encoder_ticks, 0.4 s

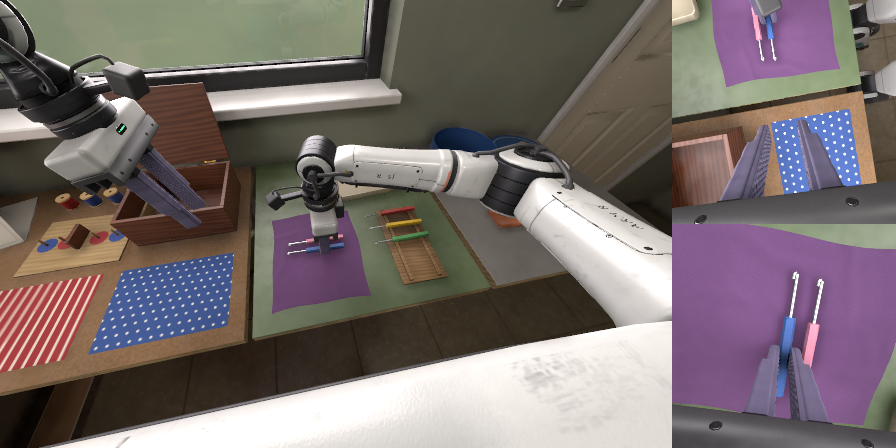R joints 74 18 -85 91 -105 90 -17, 449 -37 15, 0 0 -100, 100 0 0, 12. L joints 119 50 -110 105 -64 79 -40, 442 188 202, 0 -21 -98, -100 1 -1, 32. Torso joints 305. Base. Head -10 52. Camera 144 -13 497, 61 -11 -79, -17 -98 0
2890,2250,1081,3082,850,3075,1851,12,3401,2616,800,3245,1317,2944,1598,32,305,0,0,2048,1933,2640

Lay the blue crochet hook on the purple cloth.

2891,2251,1081,3083,851,3076,1851,27,3401,2616,800,3245,1317,2944,1598,32,305,0,0,2048,1932,2639
